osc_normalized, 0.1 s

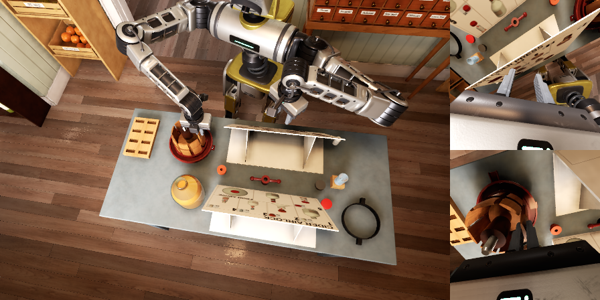R 395 -50 994, 0 0 -100, -35 94 0, 8. L 280 235 1181, 0 1 -100, -38 -93 -1, 40. Base. Camera 716 323 1922, -30 -24 -92, -50 86 -7

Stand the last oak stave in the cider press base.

[0.000, 0.003, -0.013, 0.000, 0.000, 0.000, 1.00, 0.000, 0.000, 0.000, 0.000, 0.000, 0.000, 0.28, 0.000, 0.000, 0.000]
